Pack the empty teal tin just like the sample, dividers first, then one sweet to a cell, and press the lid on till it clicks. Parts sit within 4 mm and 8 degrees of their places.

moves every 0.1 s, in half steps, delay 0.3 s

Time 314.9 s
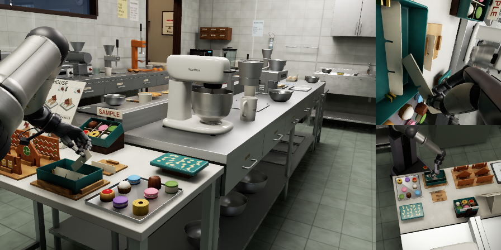C514 R423585488566567466536512593000t512534604i517545606m504543604r490542601e423505432

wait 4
R497498497
hold
hold
R497498497
hold
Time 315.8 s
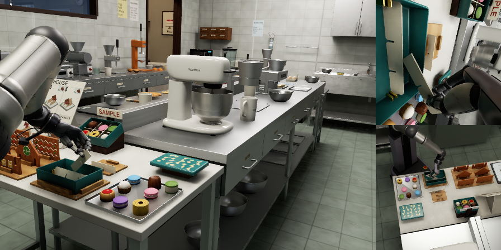C514 R423585487566567466536512593000t512534604i517545606m504543603r490542601e423504432

hold
R499498498
R499496498
hold
hold
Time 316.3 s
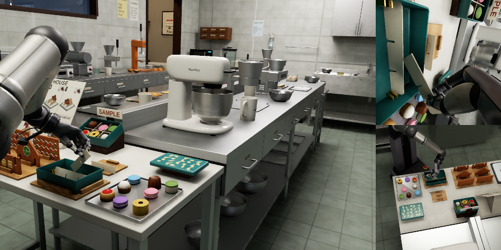C514 R422585487566567466536512593000t512534604i517545606m504543603r490542601e423504432

hold
hold
hold
R497498497
R497498495
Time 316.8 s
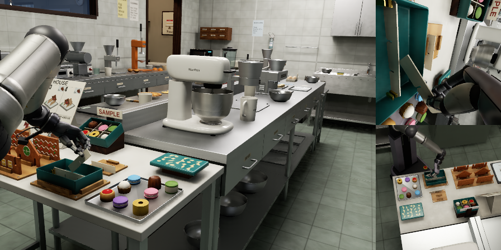C514 R422585487566567466536512593000t512534605i517544606m504543604r490542601e423504432

R497498495501500498500
R497498495
hold
R497496497
R499496498
hold
R500496500
